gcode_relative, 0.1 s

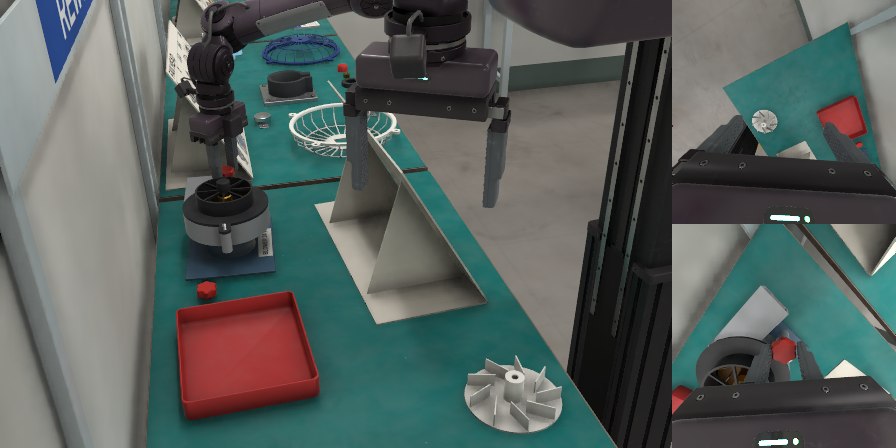R 464 -499 904, 0 0 -100, -74 -67 0, 34. L 344 237 1208, 0 0 -100, 82 -57 0, 110. Base. Camera 562 795 1514, -20 -84 -50, -97 26 -4

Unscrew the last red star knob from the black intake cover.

T1 G91 G1 X-0.7 Y0.4 Z-0.1 A0.0 B0.0 C2.3 S46.4
T2 G91 G1 X0.2 Y-0.4 Z0.0
